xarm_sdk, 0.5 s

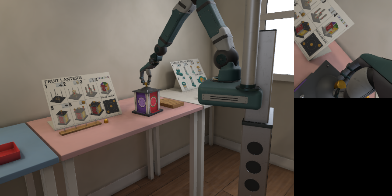R 558 -84 196, 0 -1 -100, 98 -18 0, 18, tips 15 29 124, 21 62 125, 4 62 125. Base. Camera -147 1109 437, 49 -84 -24, -87 -50 -4
arm.set_servo_cartesian([558.0, -84.0, 195.5, 179.9, 0.5, 79.4])
arm.set_gripper_position(155)
arm.move_thumb(14.8, 29.4, 124.4)
arm.move_index(21.2, 61.6, 125.1)
arm.move_middle(4.0, 62.3, 124.7)
base.move(0.0, 0.0, 0.0)

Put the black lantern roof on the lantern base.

arm.set_servo_cartesian([558.1, -83.8, 195.5, 179.9, 0.4, 79.4])
arm.set_gripper_position(368)
arm.move_thumb(14.9, 17.7, 124.5)
arm.move_index(21.2, 75.2, 125.2)
arm.move_middle(3.7, 75.0, 124.9)
base.move(-0.2, 0.0, 0.0)
